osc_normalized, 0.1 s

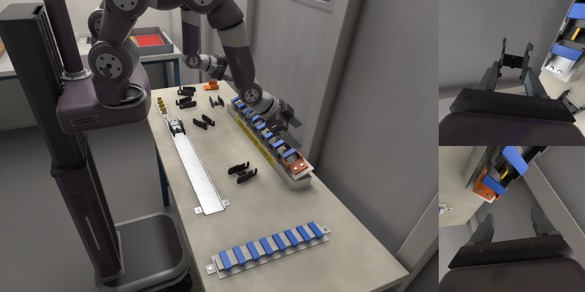R 547 -345 174, 71 -20 -68, 50 82 28, 76. L 557 132 193, 92 1 -38, -38 0 -92, 55. Base. Camera 50 -938 658, 30 75 -59, 93 -36 2

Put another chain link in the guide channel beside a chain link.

[-0.079, 0.026, -0.028, -0.042, 0.125, 0.094, -0.62, -0.030, 0.052, -0.018, -0.001, 0.057, 0.137, 0.05, 0.000, 0.000, 0.000]
